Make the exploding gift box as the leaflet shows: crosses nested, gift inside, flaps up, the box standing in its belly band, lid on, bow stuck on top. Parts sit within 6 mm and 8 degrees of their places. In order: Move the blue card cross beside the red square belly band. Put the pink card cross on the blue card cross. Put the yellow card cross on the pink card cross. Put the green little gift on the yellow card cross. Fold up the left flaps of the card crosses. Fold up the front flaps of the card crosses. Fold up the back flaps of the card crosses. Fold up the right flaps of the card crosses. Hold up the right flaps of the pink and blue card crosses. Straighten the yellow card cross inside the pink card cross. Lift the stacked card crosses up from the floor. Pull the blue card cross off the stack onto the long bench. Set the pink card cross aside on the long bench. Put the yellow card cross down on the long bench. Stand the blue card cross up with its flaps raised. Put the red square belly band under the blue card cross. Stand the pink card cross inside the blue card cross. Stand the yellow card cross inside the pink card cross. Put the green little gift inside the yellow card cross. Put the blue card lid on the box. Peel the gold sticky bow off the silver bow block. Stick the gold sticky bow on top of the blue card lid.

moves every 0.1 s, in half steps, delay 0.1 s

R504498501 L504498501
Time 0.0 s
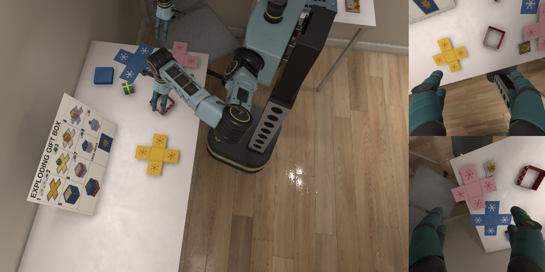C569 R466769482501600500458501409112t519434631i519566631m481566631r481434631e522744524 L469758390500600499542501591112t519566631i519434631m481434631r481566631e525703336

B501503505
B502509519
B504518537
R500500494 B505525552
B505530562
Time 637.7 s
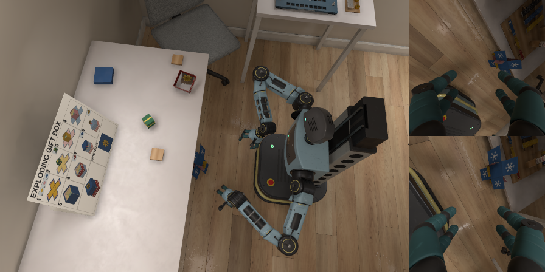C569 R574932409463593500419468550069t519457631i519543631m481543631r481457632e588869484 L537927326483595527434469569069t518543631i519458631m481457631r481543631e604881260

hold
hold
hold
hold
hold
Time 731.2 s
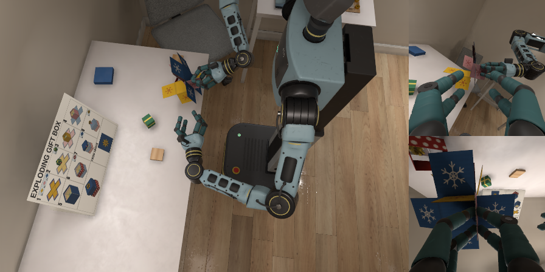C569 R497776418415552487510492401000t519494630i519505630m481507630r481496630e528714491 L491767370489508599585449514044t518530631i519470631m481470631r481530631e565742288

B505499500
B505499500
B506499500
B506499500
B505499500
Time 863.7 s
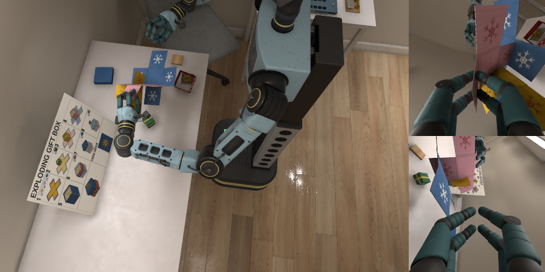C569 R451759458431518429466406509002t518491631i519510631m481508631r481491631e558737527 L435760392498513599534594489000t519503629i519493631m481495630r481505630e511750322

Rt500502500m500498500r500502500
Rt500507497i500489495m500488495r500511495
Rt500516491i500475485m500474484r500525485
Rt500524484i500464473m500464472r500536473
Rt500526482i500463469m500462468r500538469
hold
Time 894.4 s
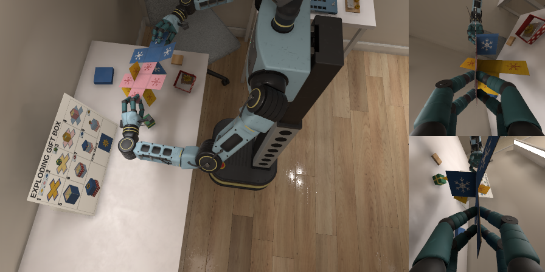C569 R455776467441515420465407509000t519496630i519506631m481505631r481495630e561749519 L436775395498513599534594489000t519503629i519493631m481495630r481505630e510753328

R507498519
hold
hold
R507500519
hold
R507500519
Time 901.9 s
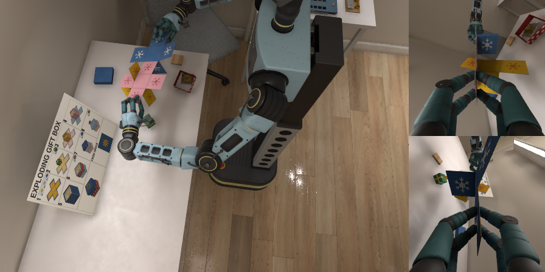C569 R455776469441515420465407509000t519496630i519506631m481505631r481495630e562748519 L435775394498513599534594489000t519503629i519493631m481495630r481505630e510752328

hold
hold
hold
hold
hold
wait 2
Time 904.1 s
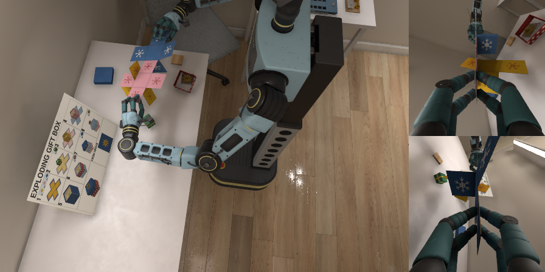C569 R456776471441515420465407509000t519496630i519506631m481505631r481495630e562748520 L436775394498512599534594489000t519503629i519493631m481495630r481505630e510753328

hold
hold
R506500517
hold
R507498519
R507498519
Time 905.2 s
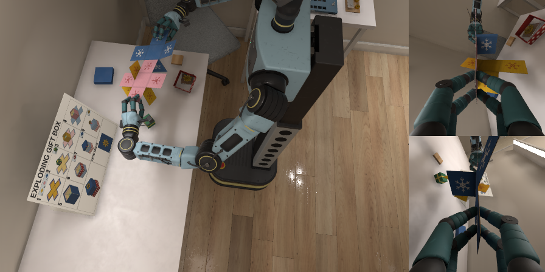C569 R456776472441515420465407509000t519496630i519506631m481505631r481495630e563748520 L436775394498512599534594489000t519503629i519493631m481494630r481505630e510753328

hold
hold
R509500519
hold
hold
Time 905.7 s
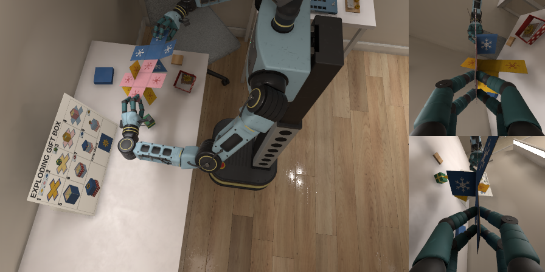C569 R456776472441515420465407509000t519496630i519506631m481505631r481495630e563748520 L436775394498512599534594489000t519503629i519493631m481495630r481505630e510753328

R507498519
hold
hold
R507498519
hold
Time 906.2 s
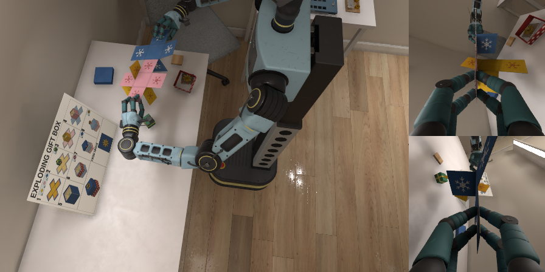C569 R456776472441515420465407509000t519496630i519506631m481505631r481495630e563748520 L436775394498512599534594489000t519503629i519493631m481495630r481505630e510753328

hold
R507500519
hold
R507498519
R507498519
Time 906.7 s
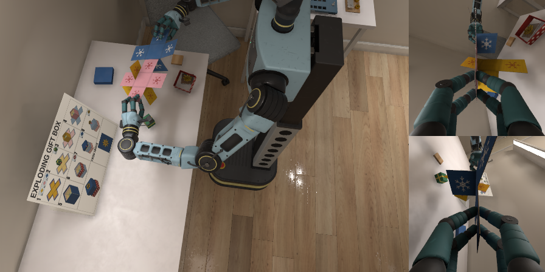C569 R456776473441515420465407509000t519496630i519506631m481505631r481495630e563748520 L436775394499512599534594489000t519503629i519493631m481495630r481505630e510753328

hold
hold
R507498519
hold
R507500519
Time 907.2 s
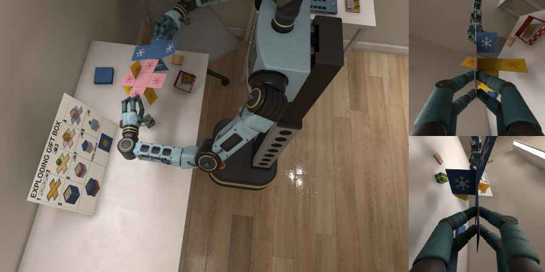C569 R456776473442514420465407509000t519496630i519506631m481506631r481495631e563748520 L436775394499512599534593489000t519503629i519493631m481495630r481505630e510752328

R507500519
hold
hold
R506498517
hold
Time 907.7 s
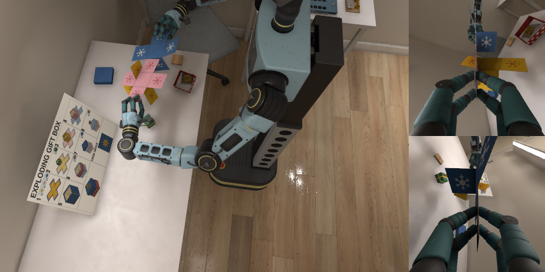C569 R457776474442514420465407509000t519496630i519506631m481506631r481495631e563748520 L436775394499512599534593489000t519503629i519493631m481495630r481505630e510752328

hold
hold
hold
hold
hold
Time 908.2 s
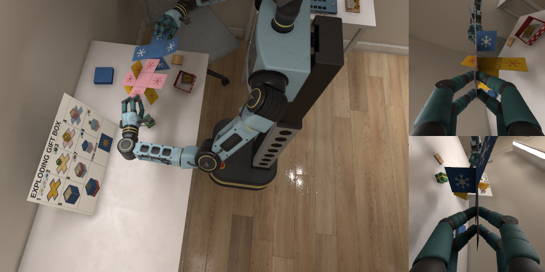C569 R457776474442514420465407509000t519496630i519506631m481506631r481495631e563747520 L436775394499512599534593489000t519503629i519493631m481495630r481505630e510752328

hold
hold
hold
hold
hold
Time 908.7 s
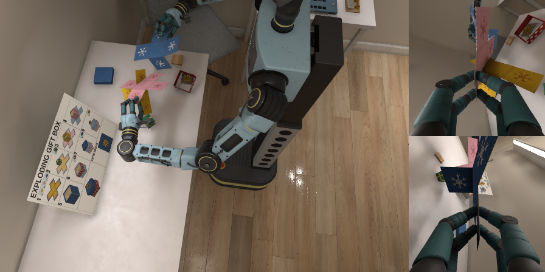C569 R457776476441515421465407508000t519496630i519506631m481505631r481495631e564747521 L435775392498513599534593489000t519503629i519493631m481495630r481505630e510752327

hold
hold
hold
hold
hold
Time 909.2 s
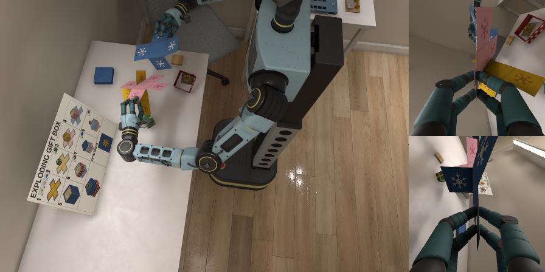C569 R457776476441515421465407509000t519496630i519506631m481505631r481495631e564747521 L435775392498513599534594489000t519503629i519493631m481495630r481505630e510752327

hold
hold
hold
hold
hold
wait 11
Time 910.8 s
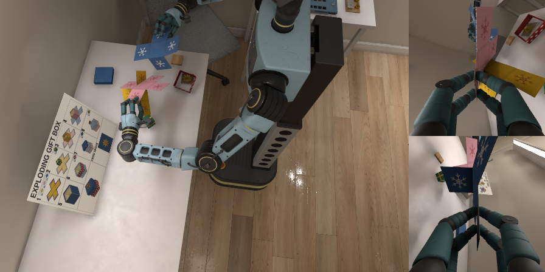C569 R457776476441515421465407509000t519496630i519506631m481505631r481495631e564747521 L435775392498513599534594489000t519503629i519493631m481495630r481505630e510752327

hold
hold
hold
hold
hold
hold
hold
hold
hold
hold
Lt500479486r500468475
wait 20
R504502499
R504508499e498510498 Le499504496
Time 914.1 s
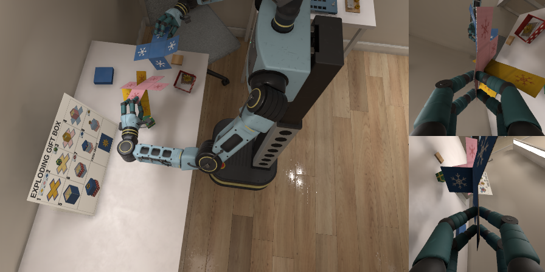C569 R457776476441515421465407509000t519496630i519506631m481505631r481495631e564747521 L435775392498513599534594489000t519503629i519493631m481495630r481505630e510752327

R502518500e498518498 L502496500e499514492
R502526498e498530500 Le500524488
R502534498e498538500 Le500532488
R502540498e498544500 Le502538486
R502546500e498548500 Le500540486
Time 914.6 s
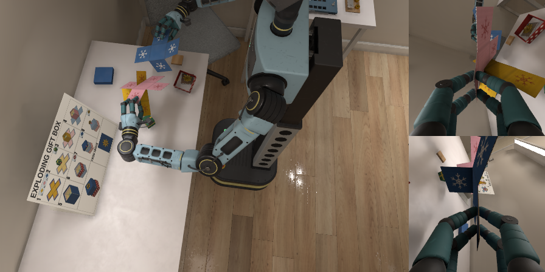C569 R457781476441515421465407509000t519496630i519506631m481505631r481495631e564751521 L435775392498513599534593488000t519503629i519493631m481495630r481505630e510755325

R502548500e498552498 Le500542486
R502550500e498552498 Le498542488
R502548500e498550498 Le498540488
R502544500e498544500 L502500498e497536490
R502536500e498538500 Le497532492
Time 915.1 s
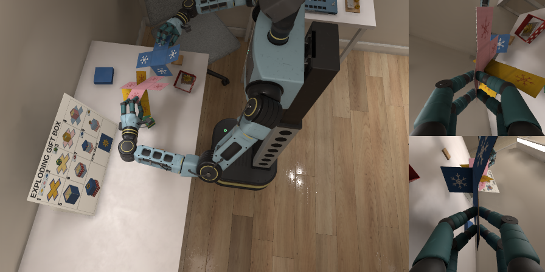C569 R457791476441515421465407509000t519496630i519506631m481505631r481495631e564761520 L435775392497513599534593488000t519503629i519493631m481495630r481505630e511764322

R502528500
R502518498e498520498 L502500500e498516498
hold
hold
hold
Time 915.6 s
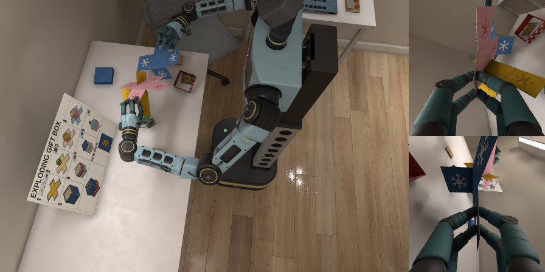C569 R457796476441515421465407509000t519496630i519506631m481505631r481495631e564767520 L435775392497513599534593489000t519503629i519493631m481495630r481505630e510768321

hold
Li500536472m500534473r500468476
hold
R500500500500500502500
R496502501503500504500
R494504499505498505500
R490506499505498505500
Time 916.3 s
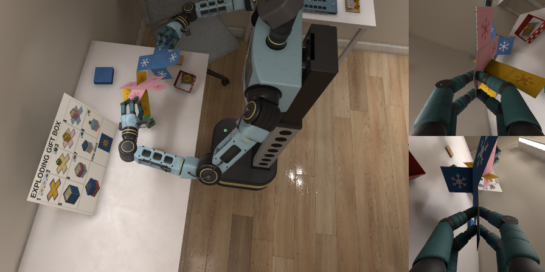C569 R457796476441515421466406508000t519496630i519506631m481505631r481495631e563767520 L435775392498513599534594489000t519503629i519493631m481495630r481505630e510769321

R490508499505498507500
R490506497505498507500
R490506497505498507500
R490506497505498507500
R488506498505500507500
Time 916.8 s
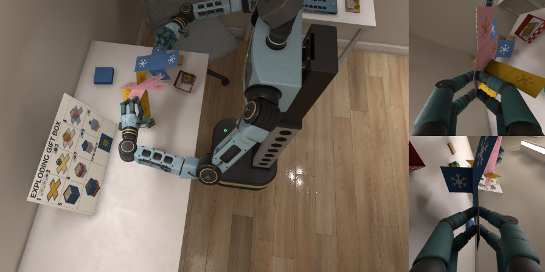C569 R454798476442515420470405504000t519496630i519506631m481505631r481495631e561769519 L435775392498513599534594489000t519503629i519493631m481495630r481505630e510769321

R488506498507500507500
R488506498507500507500
R488506500507498507500
R488506500505498507500
R488506498505498507500
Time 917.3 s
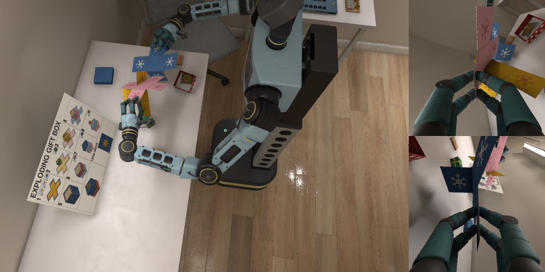C569 R451799476442515420476403500000t519496630i519506631m481505631r481495631e558770517 L435775392498513599534594489000t519503629i519493631m481495630r481505630e510769321

R490508497505498505500
R490506497505498507500
R490506497505498507500
R488504498505500507500
R488504500507500507500
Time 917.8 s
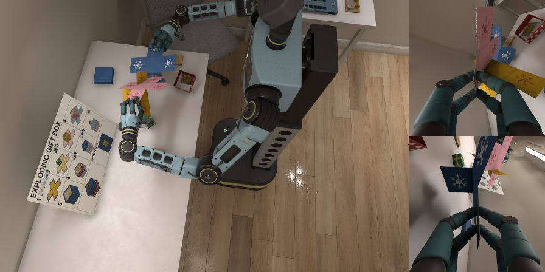C569 R448801475442515420480402496000t519496630i519506631m481505631r481495631e554772515 L435775392498513599534594489000t519503629i519493631m481495630r481505630e510769321

R488506500507498507500
R490506499505498507500
R488506498505498507500
R488506498505500507500
R490506497505498505500
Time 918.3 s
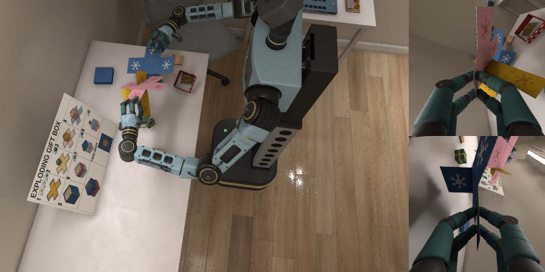C569 R445802475442515420486401492000t519496630i519506631m481505631r481495631e551773513 L435775392498513599534594489000t519503629i519493631m481495630r481505630e510769321

R490506497505498505500
R490506497507498507500
R490506497507500507500
R490506497505500507500 Lt500478486r500469477
R490504497505498507500
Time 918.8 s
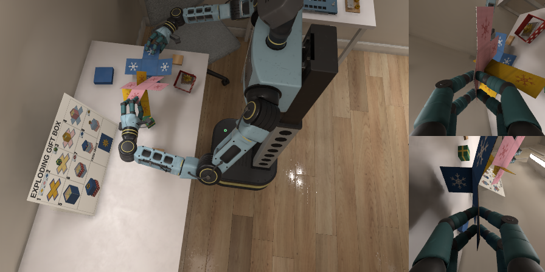C569 R443804475443515420490401488000t519496630i519506631m481505631r481495631e548773511 L435775392498513599534594489000t519503629i519493631m481495630r481505630e510769321

R490506497505498507500
R490506497507498507500
R490506499507498507500
R490506499509498505500
R490506499509498505500
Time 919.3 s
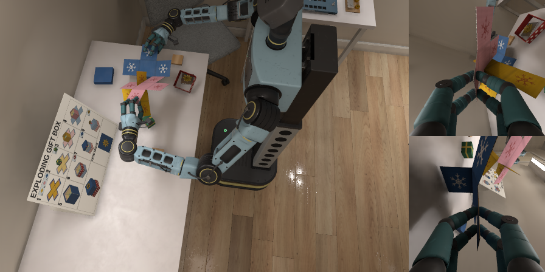C569 R440805475443516419496401484000t519496630i519506631m481505631r481495631e545774509 L435775392498513599534594489000t519503629i519493631m481495630r481505630e510769321

R490506499507500505500
R490506501507500507500
R492508503509500505500
R495508507512500502500
R497508508514500500500
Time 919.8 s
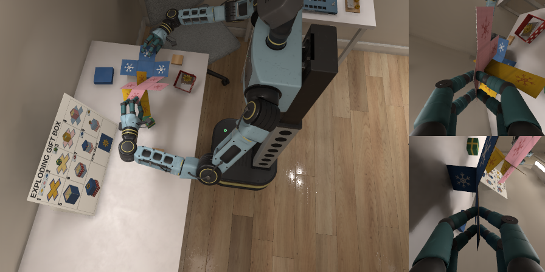C569 R438807475443518420499402479000t519496630i519506631m481505631r481495631e542773507 L435775392498513599534594489000t519503629i519493631m481495630r481505630e510769321

R499508510516500498500
R500508512516500498500
R499508510516500498500
R499508510516500498500
R499508510516500498500
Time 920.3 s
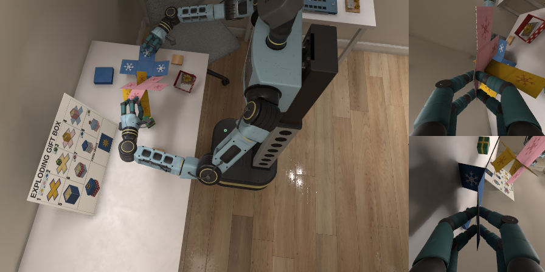C569 R437809477443527422498405468000t519496630i519506631m481505631r481495631e541772509 L435775392498513599534594489000t519503629i519493631m481495630r481505630e510769321

R499508510514500498500
R499508508514500498500
R499508508514500500500e495488511
R499508508516500500500
R499508510516500498500
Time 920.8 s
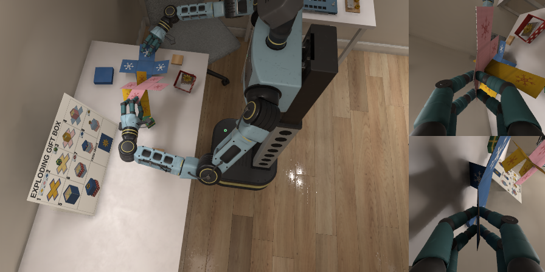C569 R436811479444535425497409459000t519496630i519506631m481505631r481495631e541770511 L435775392498513599534594489000t519503629i519493631m481495630r481505630e510769321

R499508508516500498500
R501510508516500498500
R501510508518500498500
R501512506518500498500
R501510504520500497500
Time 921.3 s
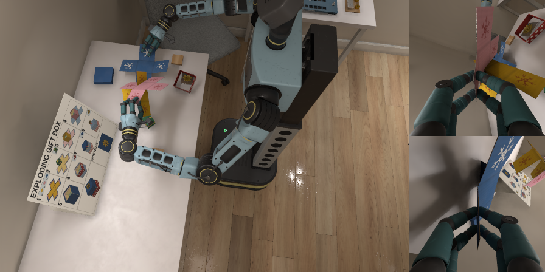C569 R436814481444545430496414448000t519496630i519506631m481505631r481495631e541768513 L435775392498513599534594489000t519503629i519493631m481495630r481505630e510769321

R499510504520500499500
R501510504522500499500
R499510504522500499500
R500512502522500497500
R500512502520500497500
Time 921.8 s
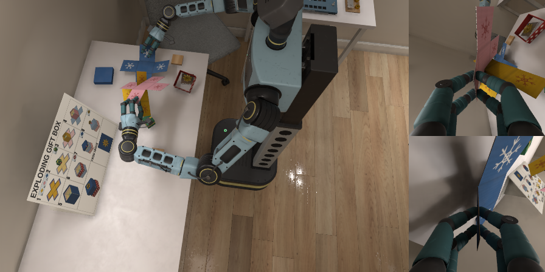C569 R435816482445555437495423436000t519496630i519506631m481505631r481495631e540766515 L435775392498513599534594489000t519503629i519493631m481495630r481505630e510769321

R500512502520500497500
R501510504520500497500
R500512502522500497500
R500510502522500497500
R500510502522500497500
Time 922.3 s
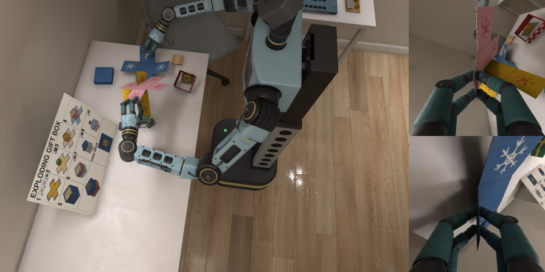C569 R435819483446565446494433426000t519496630i519506631m481505631r481495631e539764516 L435775392498513599534594489000t519503629i519493631m481495630r481505630e510769321

R502510502522500497500
R502510500526500496500
R502508498530500498500
R501504494534500497500
R501500490536500497500
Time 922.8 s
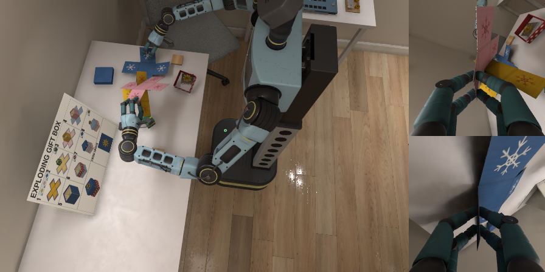C569 R435822484448574458493447415000t519496630i519506631m481505631r481495631e538762517 L435775392498513599534594489000t519503629i519493631m481495630r481505630e510769321

R500496486536500495500
R500494486538500495500e473486494
R500494486538500497500
R500496488538500497500
R500496486536500497500t501527481m499460466r499539466
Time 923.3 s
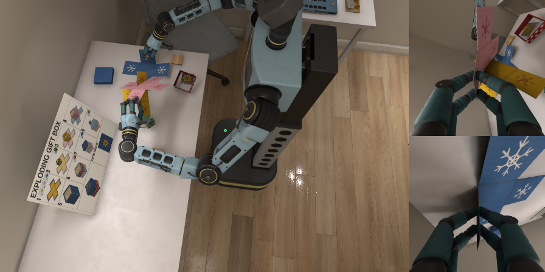C569 R435822481450584479492471405000t519496630i519506631m481505631r481495631e534759517 L435775392498513599534594489000t519503629i519493631m481495630r481505630e510769321

R500498486536500495500 Lt500478485m500534472r500469478
R500496486538500495500
R500496488538502495500
R500496488538502497500
R500498488536502497500
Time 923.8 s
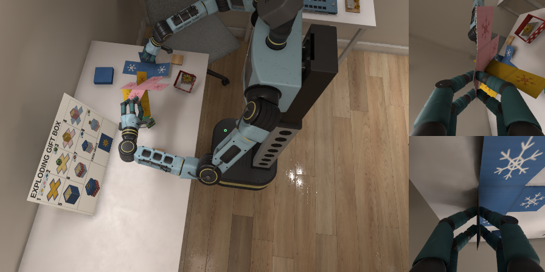C569 R434821479453588502491497400000t519496630i519506631m481505631r481495631e529759513 L435775392498513599534594489000t519503629i519493631m481495630r481505630e510769321

R501496490534500497500
R501496490530500496500
R501496492524500497500
R501496494518500498500
hold
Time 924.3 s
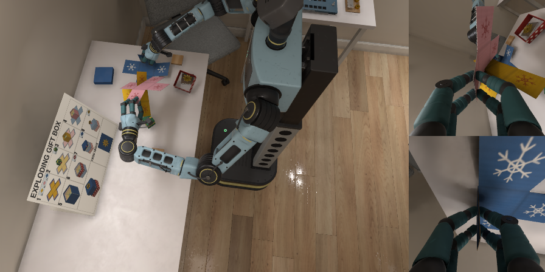C569 R434821478454587521491519402000t520497630i519506631m481505631r481495631e523760507 L435775392498513599534594489000t519503629i519493631m481495630r481505630e510769321

hold
hold
hold
hold
hold
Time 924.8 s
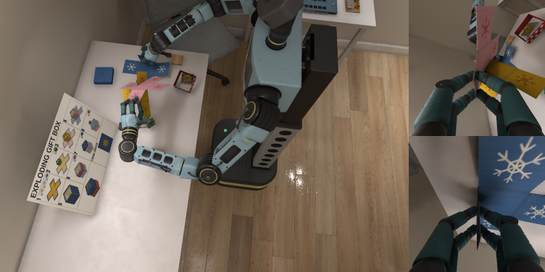C569 R434820477455586523491522403000t520497630i519506631m481505631r481495631e522760506 L435775392498513599534594489000t519503629i519493631m481495630r481505630e510769321

hold
hold
hold
hold
hold
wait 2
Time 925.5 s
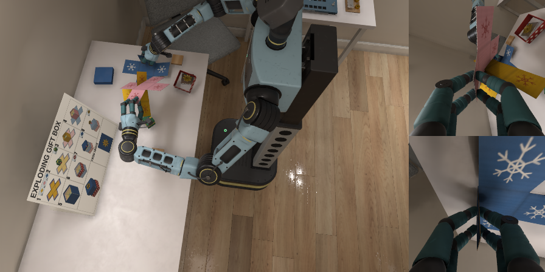C569 R434820477455586523491522403000t520497630i519506631m481505631r481495631e522760506 L435775392498513599534594489000t519503629i519493631m481495630r481505630e510769321

hold
hold
hold
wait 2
Rt499525484i500464471m500463470r500537470
Rt500512493i500481489m500481489r500519489
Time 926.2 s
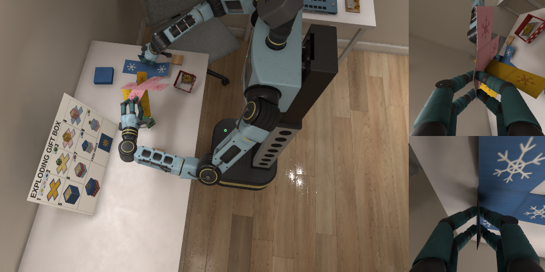C569 R434820477455586523491522403000t520497630i519506631m481505631r481495631e522760506 L435775392498513599534594489000t519503629i519493631m481495630r481505630e510769321

Rt500499500i500501500m500501500r500499500
Rt500497500i500502500m500503500r500497500
Rt500496500i500504500m500504500r500496500
Rt500487500i500512499m500512499r500487499
Rt499481500i500518499m500516499r500482499
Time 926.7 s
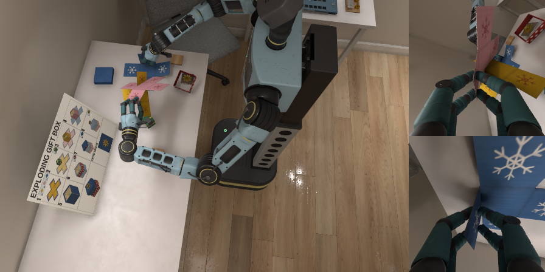C569 R434821477455586523491522403002t519492630i519511631m481510631r481491631e522760506 L435775392498513599534594489000t519503629i519493631m481495630r481505630e510769321

Rt499486501i500512500m500512500r500487500
Rt500494500i500505500
hold
hold
hold
hold
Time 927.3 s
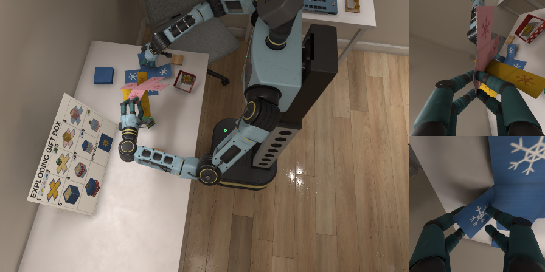C569 R434821477455586523491522403030t519477631i519523631m481523631r481477631e522760506 L435775392498513599534594489000t519503629i519493631m481495630r481505630e510769321

hold
R508486503494500501500
R517474506486500502500
R528454512476500503500
R537440517468500504500
R541430517462500505500
R538430513460498505500
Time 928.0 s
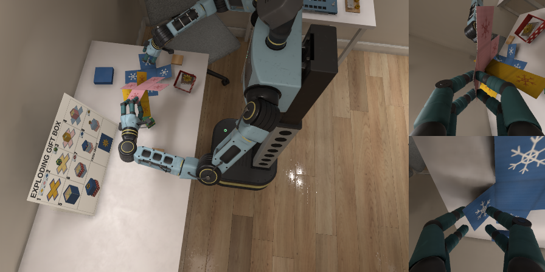C569 R438815479454587514491511401030t519477631i519523631m481523631r481477631e527758513 L435775392498513599534594489000t519503629i519493631m481495630r481505630e510769321

R530440498466488505500
R518448483472476504500
R508456471478468505500
R501460464480464505500
R499462460483462506500
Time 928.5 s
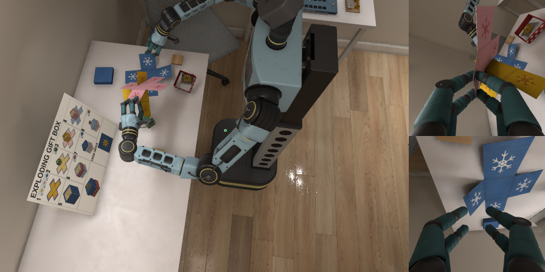C569 R443803477451587490501489401030t519477631i519523631m481523631r481477631e536753522 L435775392498513599534594489000t519503629i519493631m481495630r481505630e510768321

R497464460483462506500 Lt499478486i500536471r500470479
R497464460483462506500
R497464460483462506500
R497462460483462506500
R495462460483462506500
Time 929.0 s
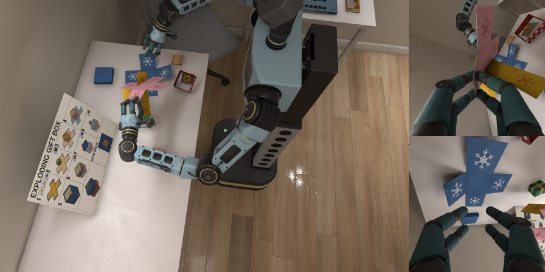C569 R442796469453582467528478407030t519477631i519523631m481523631r481477631e536751523 L435775392498513599534594489000t519503629i519493631m481495630r481505630e510769321

R495462460483462506500
R494464458483462506500
R496464458483462508500
R496464458483462508500
R498464458485462506500
